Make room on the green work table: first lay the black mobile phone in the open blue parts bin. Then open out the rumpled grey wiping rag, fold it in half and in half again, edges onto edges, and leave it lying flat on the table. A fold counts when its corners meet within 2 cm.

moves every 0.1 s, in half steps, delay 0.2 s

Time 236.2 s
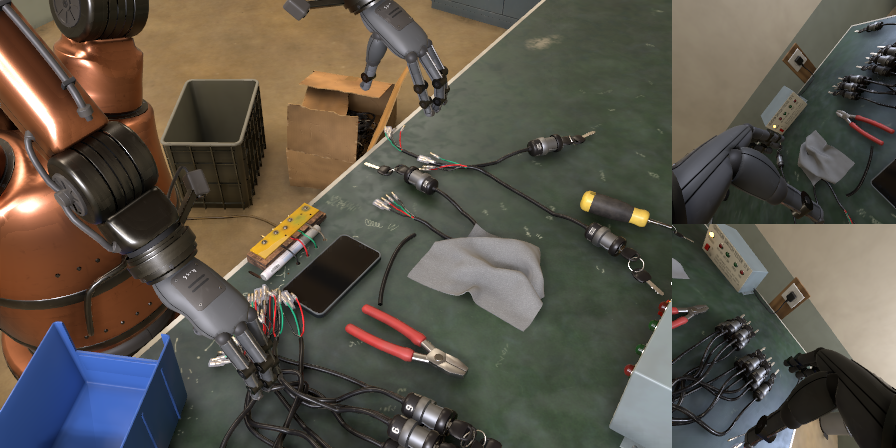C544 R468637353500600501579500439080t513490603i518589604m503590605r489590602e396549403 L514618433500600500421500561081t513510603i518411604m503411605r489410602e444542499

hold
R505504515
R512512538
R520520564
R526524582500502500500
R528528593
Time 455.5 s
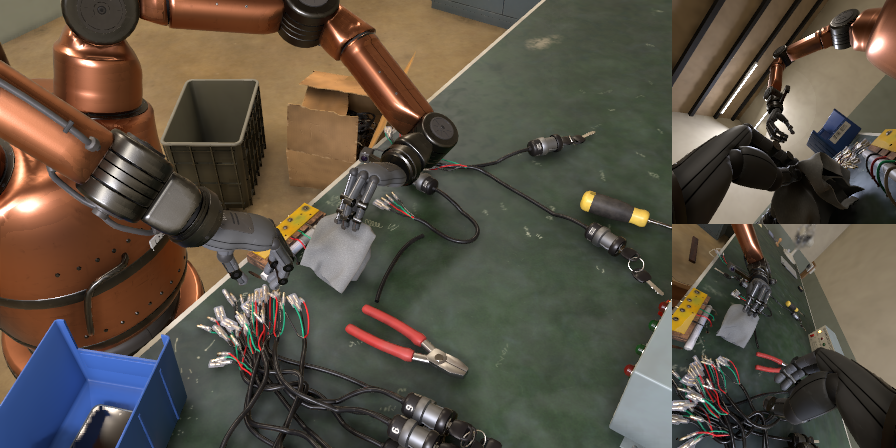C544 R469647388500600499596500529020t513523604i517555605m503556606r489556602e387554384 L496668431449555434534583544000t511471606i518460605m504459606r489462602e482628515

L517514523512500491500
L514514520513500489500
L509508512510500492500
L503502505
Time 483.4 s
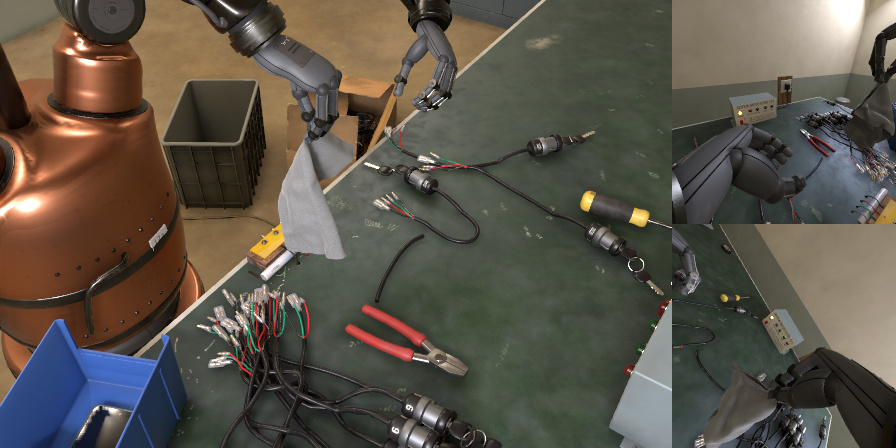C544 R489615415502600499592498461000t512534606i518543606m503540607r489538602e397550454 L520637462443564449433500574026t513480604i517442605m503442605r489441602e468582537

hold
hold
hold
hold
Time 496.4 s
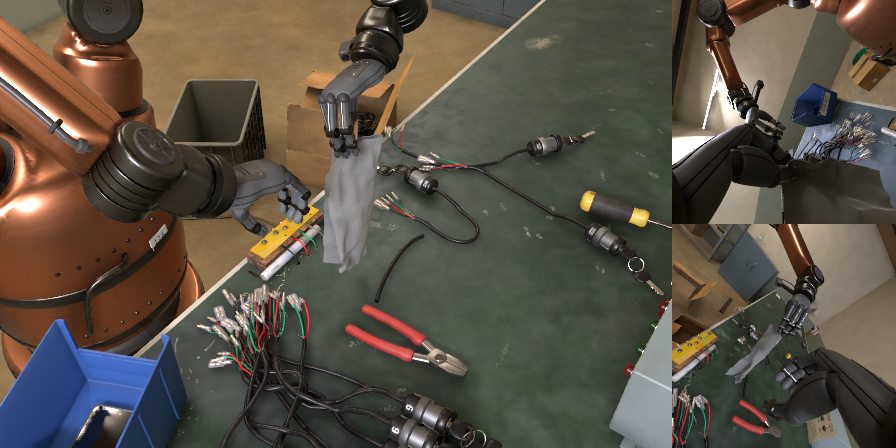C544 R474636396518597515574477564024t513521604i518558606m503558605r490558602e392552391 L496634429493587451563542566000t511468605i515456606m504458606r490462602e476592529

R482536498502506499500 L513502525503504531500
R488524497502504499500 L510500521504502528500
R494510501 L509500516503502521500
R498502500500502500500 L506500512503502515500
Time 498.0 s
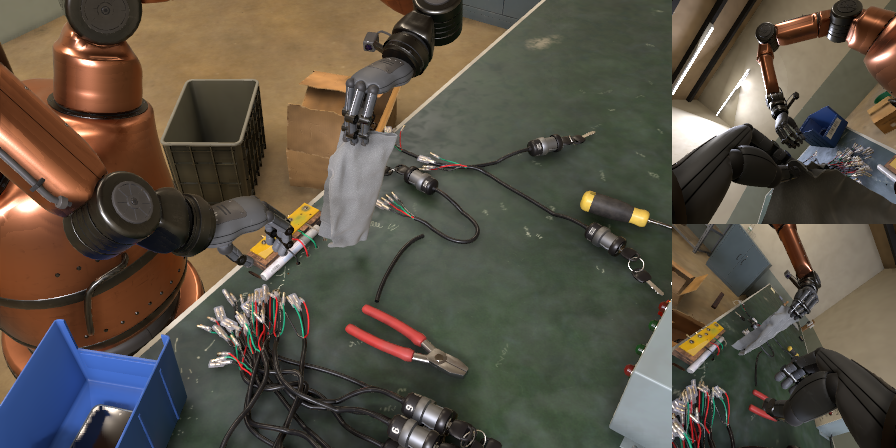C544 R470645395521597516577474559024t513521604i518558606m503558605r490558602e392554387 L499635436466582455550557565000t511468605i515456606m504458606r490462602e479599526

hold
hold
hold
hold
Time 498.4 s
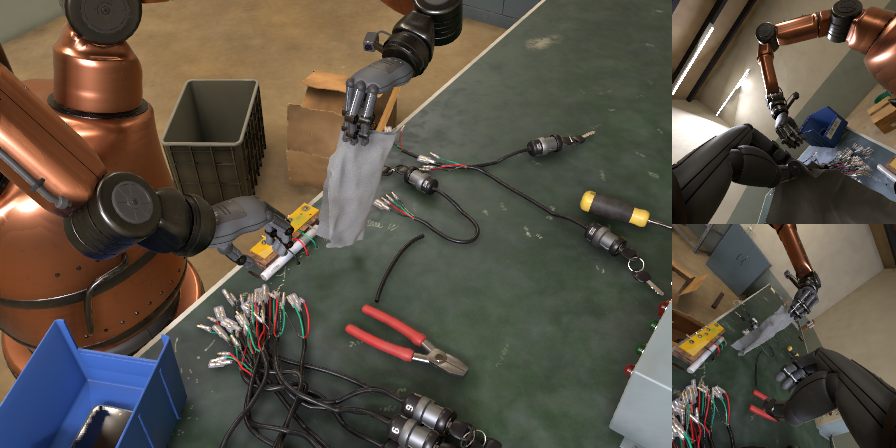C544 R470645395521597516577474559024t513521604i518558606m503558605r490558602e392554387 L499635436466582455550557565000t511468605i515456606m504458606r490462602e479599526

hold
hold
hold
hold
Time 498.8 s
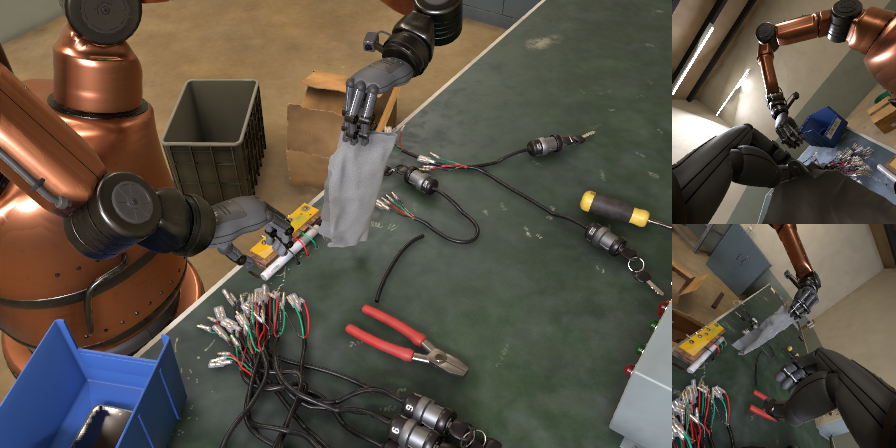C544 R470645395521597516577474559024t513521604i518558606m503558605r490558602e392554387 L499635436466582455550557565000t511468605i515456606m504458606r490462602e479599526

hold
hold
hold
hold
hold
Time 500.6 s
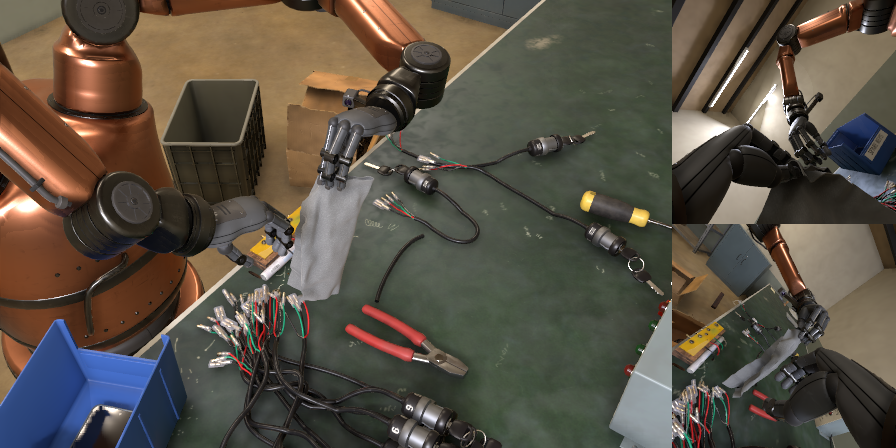C544 R470645395521597516577474559024t513521604i518558606m503558605r490558602e392554387 L491635414455564438537577552000t511468605i515456606m504458606r490462602e483614517

hold
hold
hold
hold
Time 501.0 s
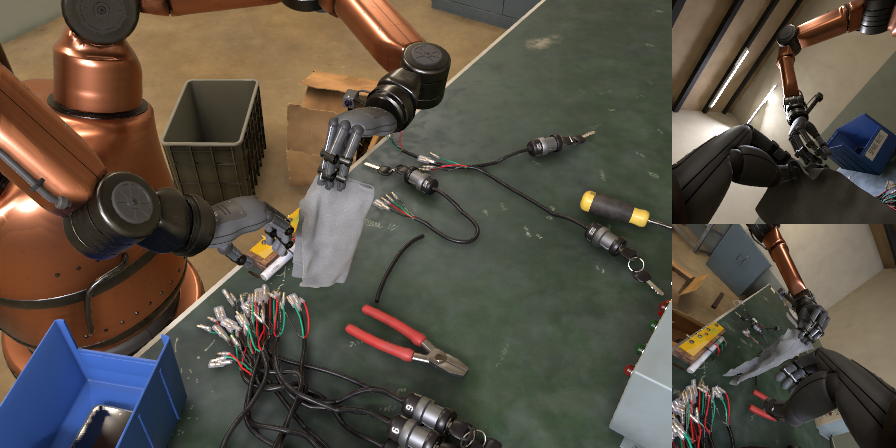C544 R470645395521597516577474559024t513521604i518558606m503558605r490558602e392554387 L491635414455564438537577552000t511468605i515456606m504458606r490462602e483614517

hold
hold
hold
hold
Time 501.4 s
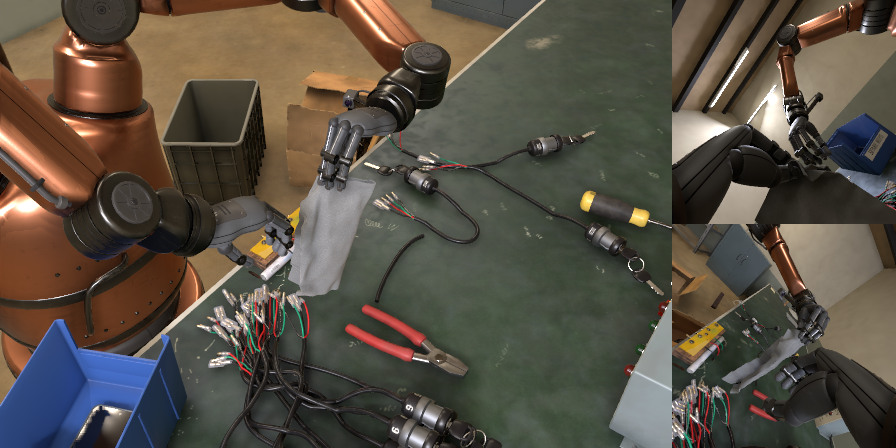C544 R470645395521597516577474559024t513521604i518558606m503558605r490558602e392554387 L491635414455564438537577552000t511468605i515456606m504458606r490462602e483614517

hold
hold
hold
hold
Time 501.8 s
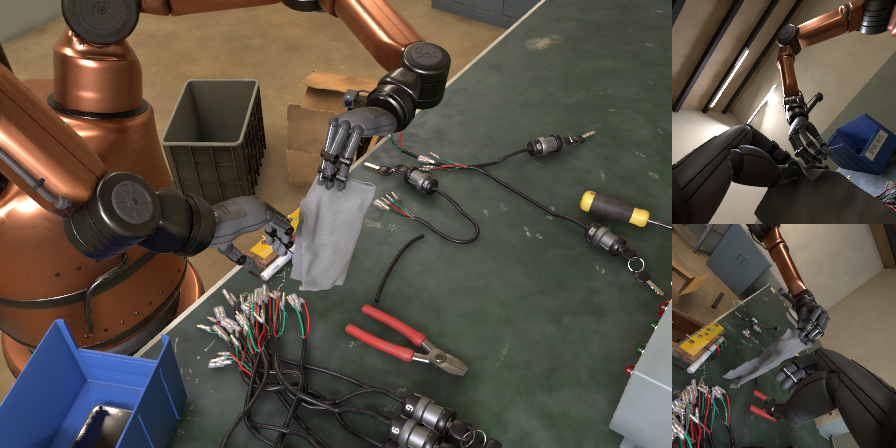C544 R470645395521597516577474559024t513521604i518558606m503558605r490558602e392554387 L491635414455564438537577552000t511468605i515456606m504458606r490462602e483614517

hold
hold
hold
hold
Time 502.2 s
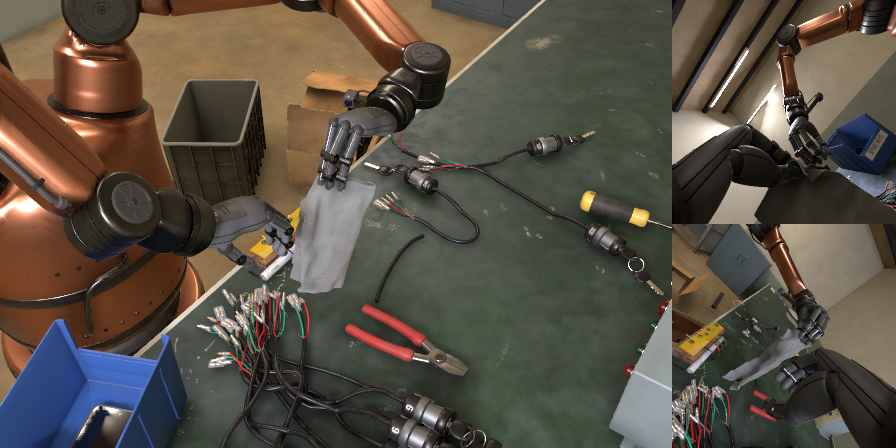C544 R470645395521597516577474559024t513521604i518558606m503558605r490558602e392554387 L491635414455564438537577552000t511468605i515456606m504458606r490462602e483614517

hold
hold
hold
hold
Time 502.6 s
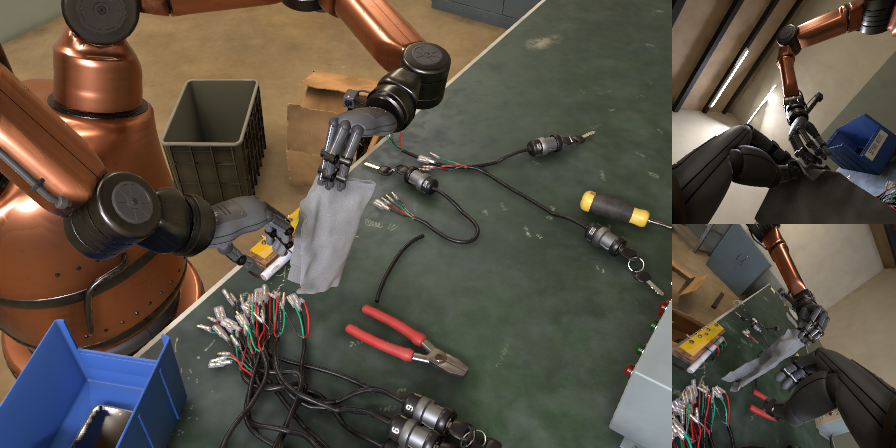C544 R470645395521597516577474559024t513521604i518558606m503558605r490558602e392554387 L491635414455564438537577552000t511468605i515456606m504458606r490462602e483614517

hold
hold
hold
hold
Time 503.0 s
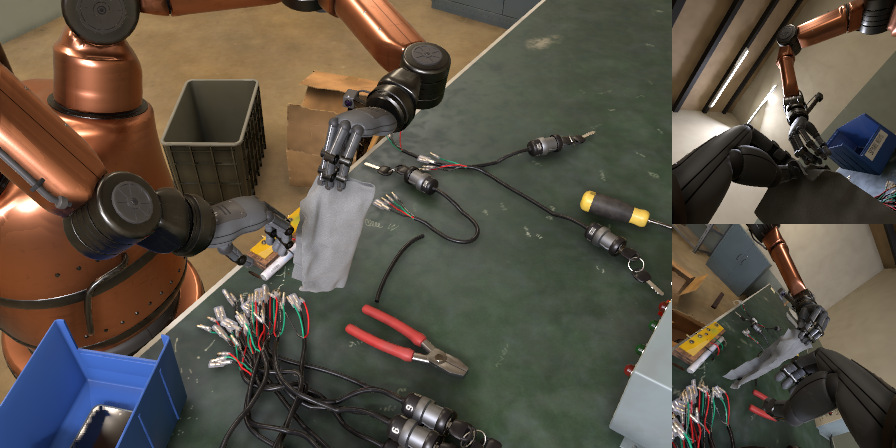C544 R470645395521597516577474559024t513521604i518558606m503558605r490558602e392554387 L491635414455564438537577552000t511468605i515456606m504458606r490462602e483614517

hold
hold
hold
hold
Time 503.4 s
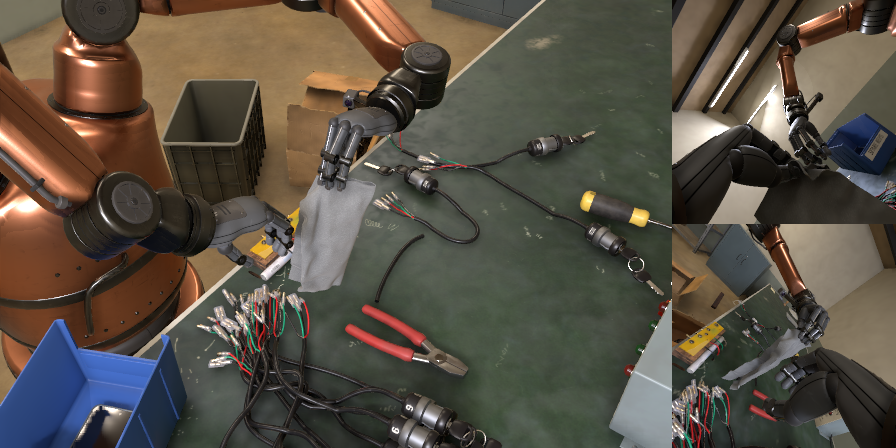C544 R470645395521597516577474559024t513521604i518558606m503558605r490558602e392554387 L491635414455564438537577552000t511468605i515456606m504458606r490462602e483614517

hold
hold
hold
hold
hold
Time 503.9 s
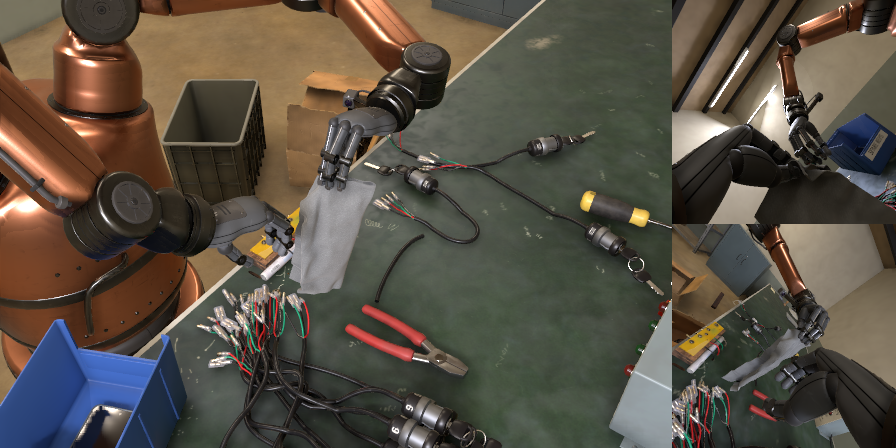C544 R470645395521597516577474559024t513521604i518558606m503558605r490558602e392554387 L491635414455564438537577552000t511468605i515456606m504458606r490462602e483614517

hold
hold
hold
hold
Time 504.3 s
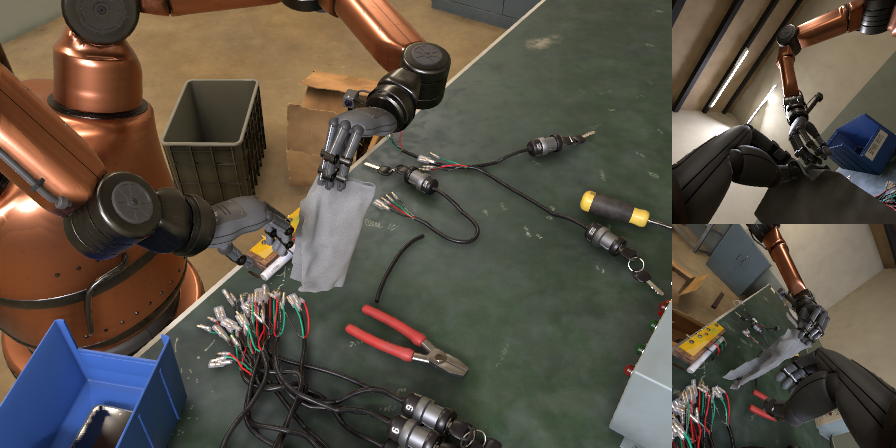C544 R470645395521597516577474559024t513521604i518558606m503558605r490558602e392554387 L491635414455564438537577552000t511468605i515456606m504458606r490462602e483614517

L504518509
L510536519
L519540531
L525534541500500498500
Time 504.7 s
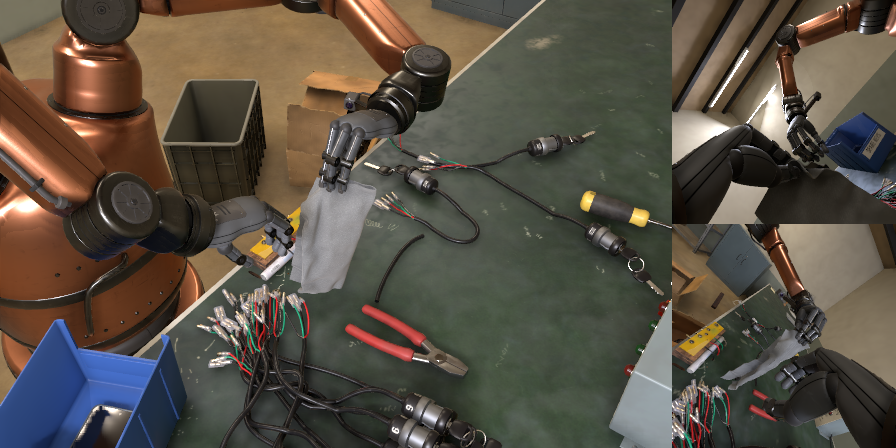C544 R470645395521597516577474559024t513521604i518558606m503558605r490558602e392554387 L492639416455564438537577552000t511468605i515456606m504458606r490462602e483616518

L528530546
L530528546
L528528546504500499500
L526532545507498496500
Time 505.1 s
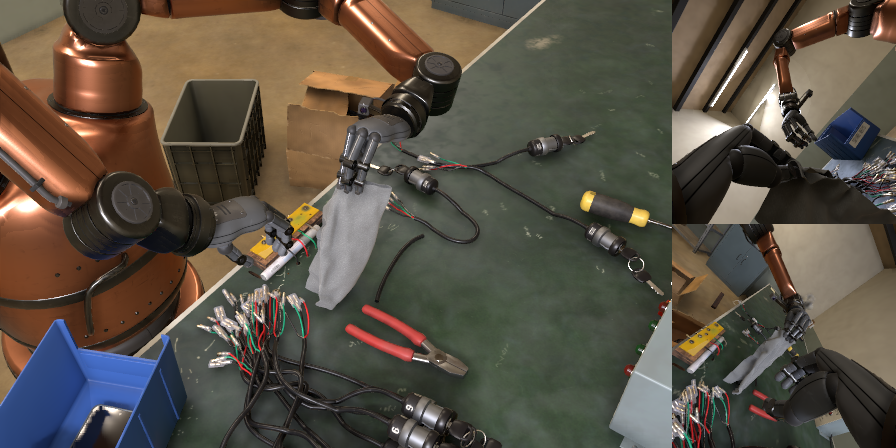C544 R470645395521597516577474559024t513521604i518558606m503558605r490558602e392554387 L498646425456564438538576552000t511468605i515456606m504458606r490462602e482619521

L525536545507498496500
R500502502 L523538542507498496500
R506516508 L522540538510498492500
R511532515500500502500 L520542536515500489500
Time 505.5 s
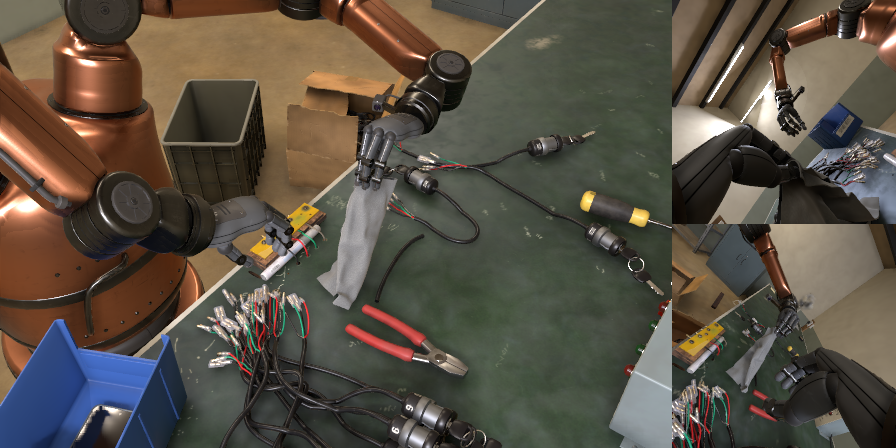C544 R470645395521597515577474559024t513521604i518558606m503558605r490558602e392555387 L503654435459569440539573557000t511468605i515456606m504458606r490462602e481620523

R514540518497500503500 L519544535517500488500
R514542520497500503500 L517546533517500488500
R513542522497500503500 L516548530520500486500
R514542520 L513548525520500486500
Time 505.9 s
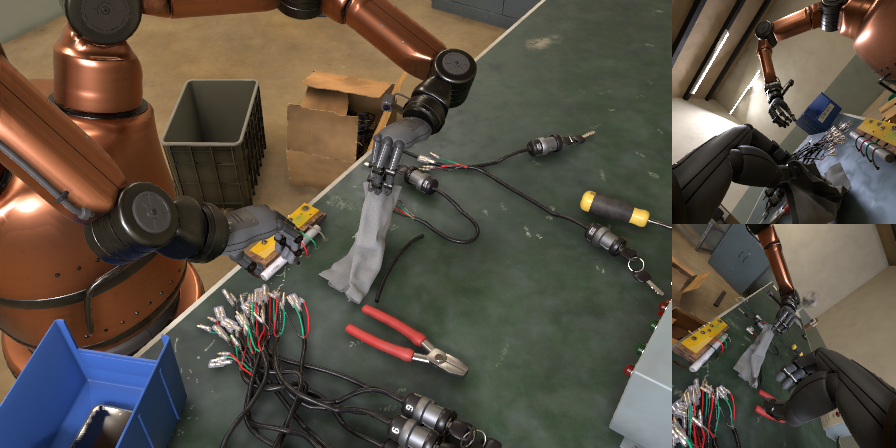C544 R473653399519597514577476559024t513521604i518558606m503558605r490558602e397559387 L508664443465578449544562565000t511468605i515456606m504458606r490462602e481620524

R514538518500500502500 L510542521519500488500
R511532515499500504500 L507532516515500489500
R506520510 L502516509510500492500
L499504504
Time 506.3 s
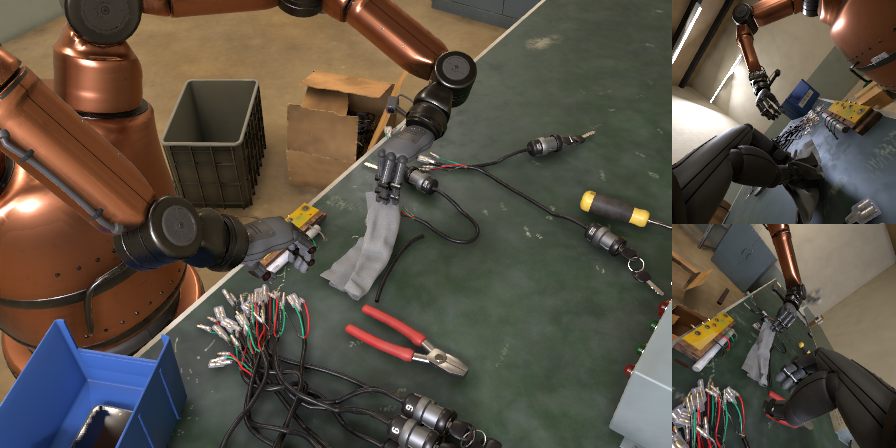C544 R476661402517598513577479560024t513521604i518558606m503558605r490558602e402564387 L510674448473587460550549572000t511468605i515456606m504458606r490462602e481618523

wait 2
L500500500
R500498500 L500498500
R504494501506506499500 L498488500498502501500
R506490501514514501500e500500500 L498476500495502503500
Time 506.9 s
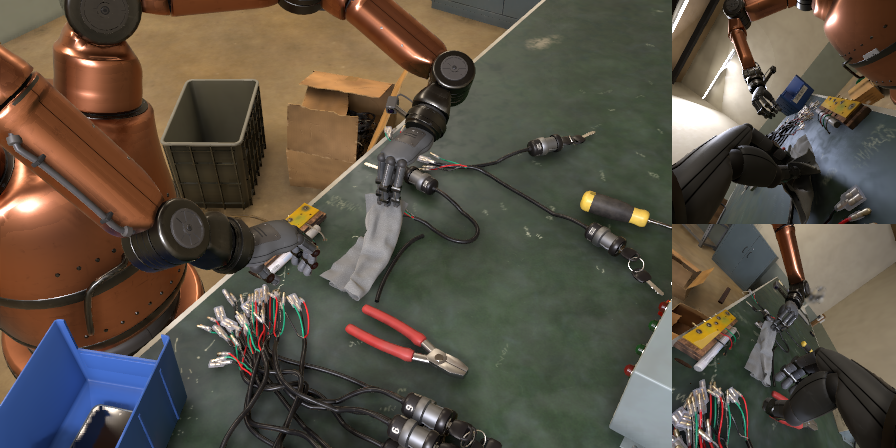C544 R476662403516598513578479559024t513521604i518558606m503558605r490558602e403565387 L510674448474588461550547573000t511468605i515456606m504458606r490462602e481618523

R508488502520518503500 L499468498495500505500
R510486502524520503500 L497462497495500505500
R510486502526522504500 L497456497493502504500
R510486502528524504500 L499452498493502504500
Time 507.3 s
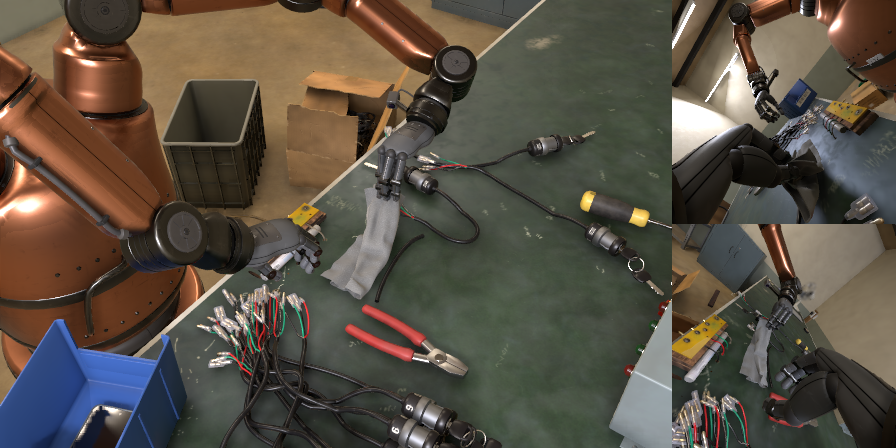C544 R477660403517596522583474549024t513521604i518558606m503558605r490558602e402565386 L510669448471586459549550571000t511468605i515456606m504458606r490462602e481616524

R511484505528524504500 L499452498492502506500
R511486505528524504500 L497452497492500506500
R509488504526524504500 L497450497493500504500
R507488504526522502500 L497450497495502503500
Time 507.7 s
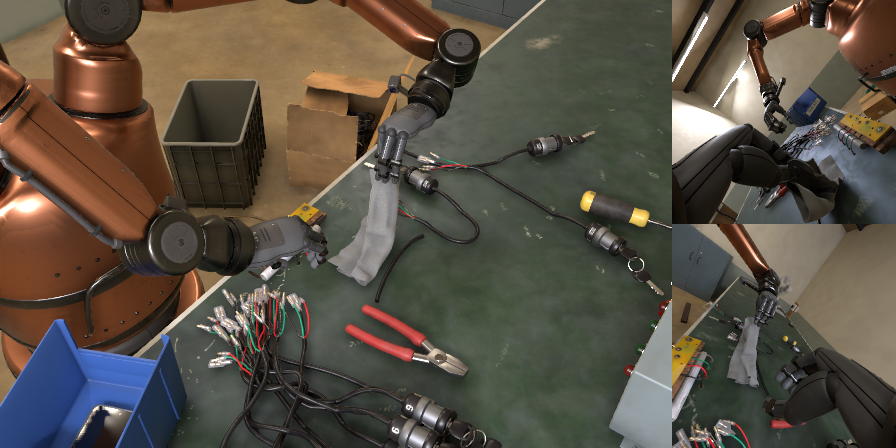C544 R480657405518591538591470528024t513521604i518558606m503558605r490558602e401566383 L510659447467583455548556568000t511468605i515456606m504458606r490462602e480612525

R508488502526522502500 L499452496497502503500e500488500
R509490506528522504500 L499452494
R509492506528524504500 L499452496498502501500
R507492506526524504500 L499448496
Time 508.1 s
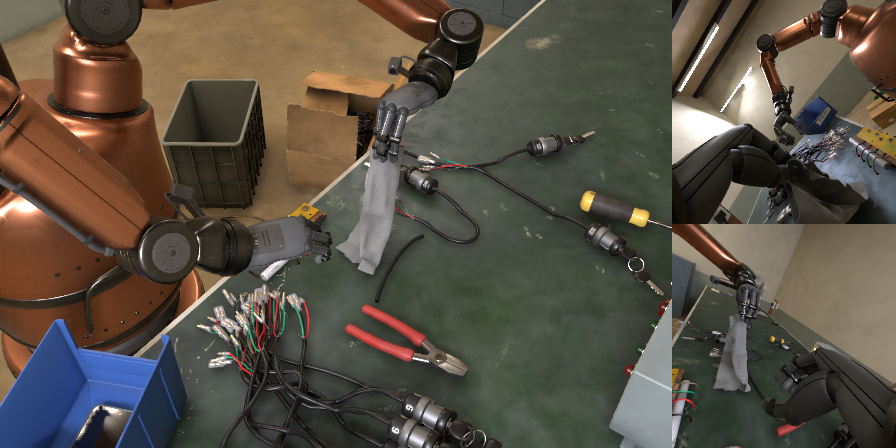C544 R482654406524582552595469506024t513521604i518558606m503558605r490558602e400567381 L509648446465581453547559565000t511468605i515456606m504458606r490462602e480609526

R507492506526524504500 L499450496
R506494508528524504500 L499450496498500501500
R506494508528522504500 L499450496498502501500
R506496508526522504500 L499452494
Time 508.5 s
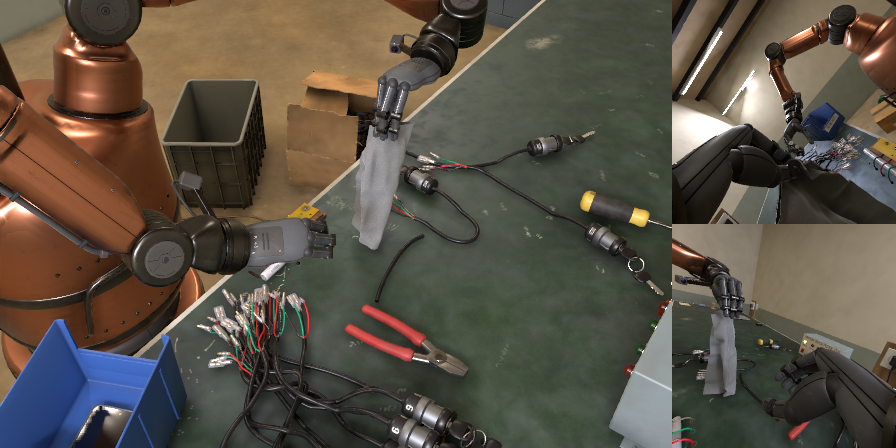C544 R484652407531571563595474483024t513521604i518558606m503558605r490558602e400568380 L509638445464580452548560564000t511468605i515456606m504458606r490462602e480603525

R507496506526524502500 L497450493
R506496508526524502500 L499450494500500502500
R504498509526522504500 L499454496
R506498510528522504500 L499458496498502501500
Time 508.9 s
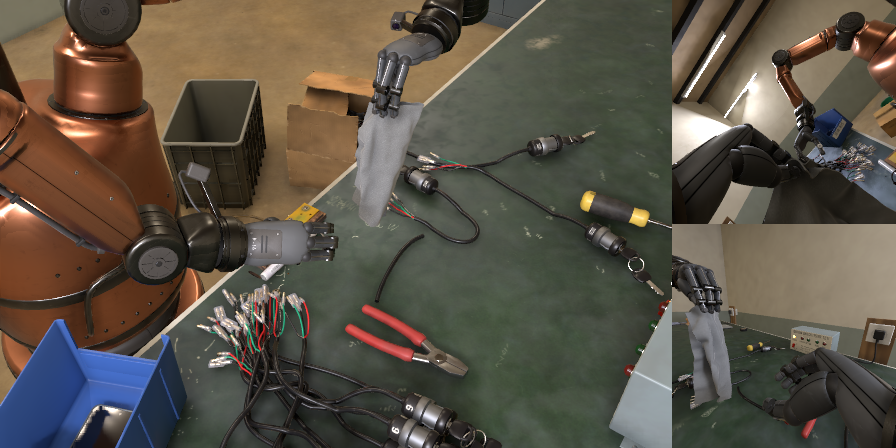C544 R486651409542557570590483459024t513521604i518558606m503558605r490558602e401570379 L509626444463579452548561563000t511468605i515456606m504458606r490462602e479598524

R504498509526522504500 L499462496
R504496507522520503500 L499466496
R504498507518516502500 L499472498
R503498505514512501500 L498480500
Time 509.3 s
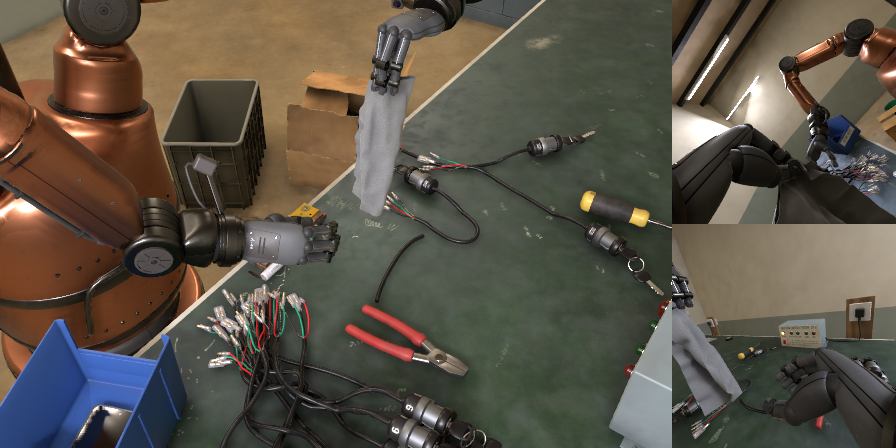C544 R487650411551547572583494445024t513521604i518558606m503558605r490558602e402570380 L509618443462579451548562562000t511468605i515456606m504458606r490462602e479595522

R501500502508508502500 L500488500
hold
hold
hold
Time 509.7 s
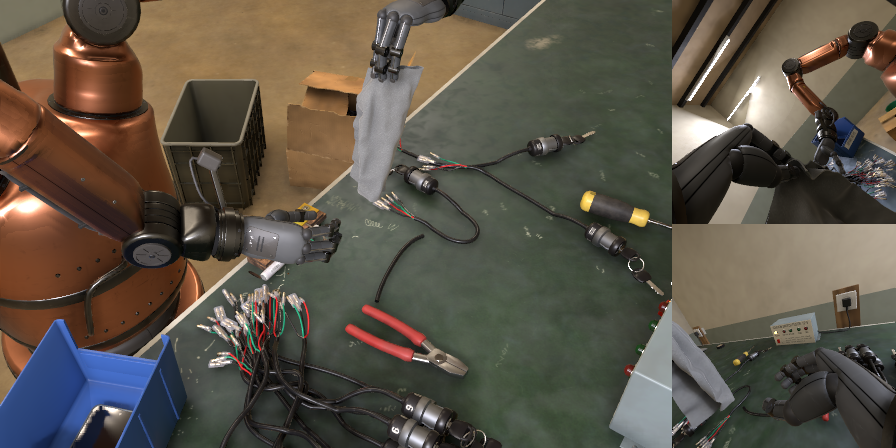C544 R488650412556541572579500438024t513521604i518558606m503558605r490558602e403571381 L509615443462579451548562562000t511468605i515456606m504458606r490462602e479593522

hold
hold
hold
hold
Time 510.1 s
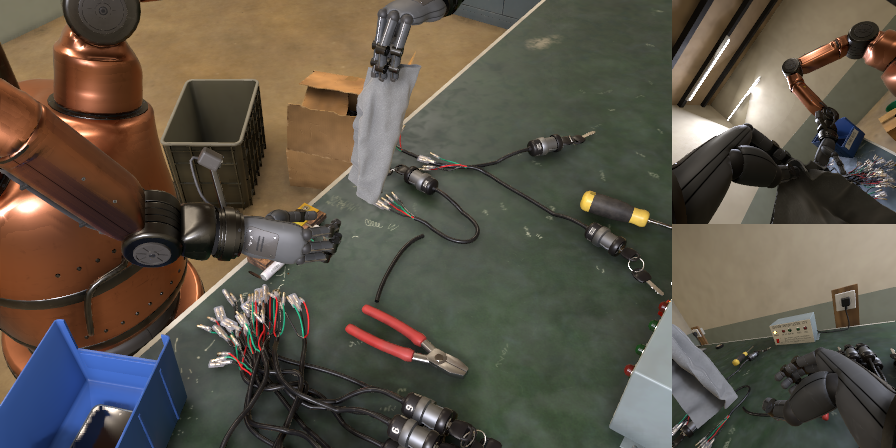C544 R488650412556541572579500438024t513521604i518558606m503558605r490558602e403571381 L509615443462579451548562562000t511468605i515456606m504458606r490462602e479593522

hold
hold
hold
hold
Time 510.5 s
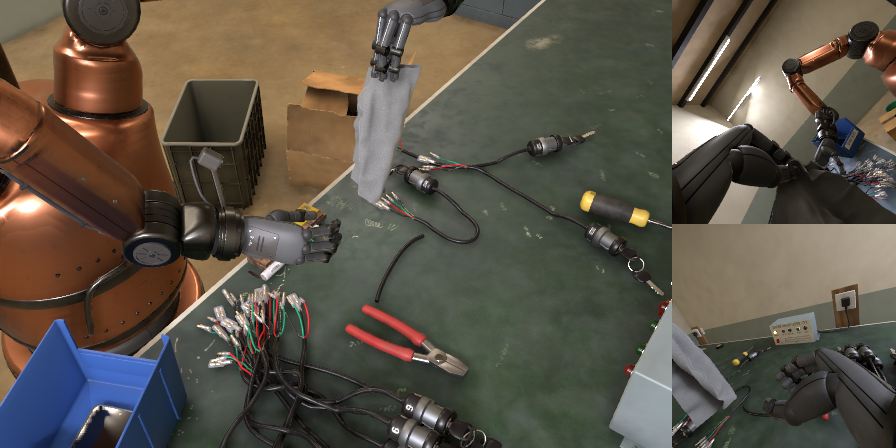C544 R488650412556541572579500438024t513521604i518558606m503558605r490558602e403571381 L509615443462579451548562562000t511468605i515456606m504458606r490462602e479593522

hold
hold
hold
hold
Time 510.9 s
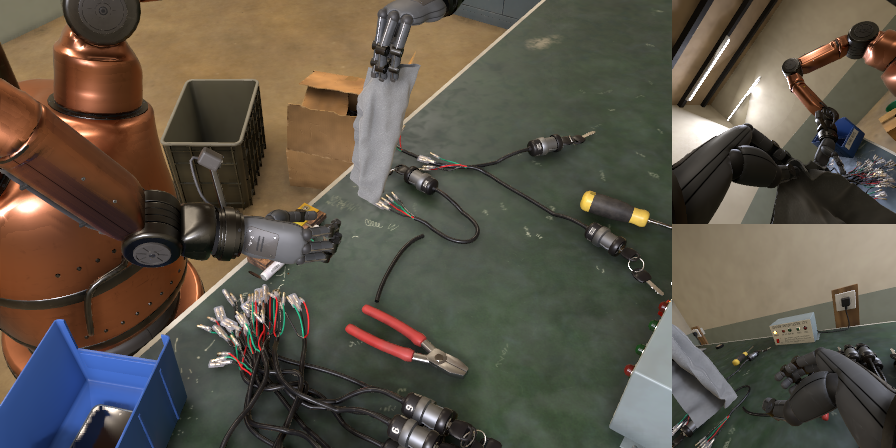C544 R488650412556541572579500438024t513521604i518558606m503558605r490558602e403571381 L509615443462579451548562562000t511468605i515456606m504458606r490462602e479593522

hold
hold
hold
hold
